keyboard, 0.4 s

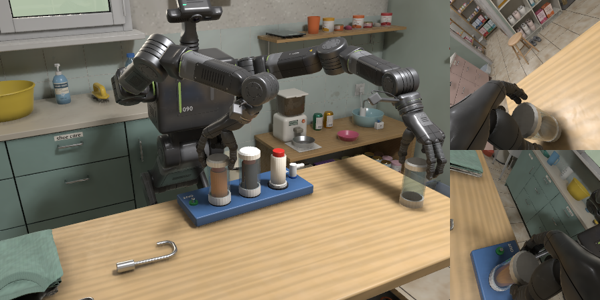R -30 434 954, 0 100 0, -91 0 41, 54, tips 15 14 125, 24 82 125, 6 83 125, -10 40 66, -21 39 59. L 476 467 967, 0 100 0, -41 0 91, 81, tips 15 1 124, 24 -95 126, 6 -94 126, -10 -40 64, -22 -39 59. Camera 576, -1 39 92, 100 3 0

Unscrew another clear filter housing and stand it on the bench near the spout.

R> a1 s1 q20 x20 thumb 0 21 -4 index -1 -12 -2 middle 0 -11 -2 ring 0 0 -5 little 1 0 -3 L> a10 r43 w6 e1 ring 0 0 1
